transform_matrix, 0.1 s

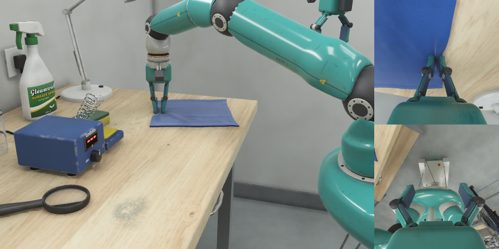R 407 -51 1087, 0 0 -100, 0 -100 0, 96. L 625 377 898, 0 0 -100, 43 90 0, 10. Camera -407 833 1270, 83 -44 -35, -47 -88 0
right matrix: 1.000 0.000 -0.001 0.407 0.000 -1.000 0.000 -0.051 -0.001 0.000 -1.000 1.087; gripper: 0.096
left matrix: -0.904 0.428 0.004 0.625 0.428 0.904 0.001 0.377 -0.003 0.003 -1.000 0.898; gripper: 0.010

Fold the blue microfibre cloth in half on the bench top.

left matrix: -0.903 0.429 0.002 0.623 0.429 0.903 0.000 0.375 -0.002 0.001 -1.000 0.899; gripper: 0.006
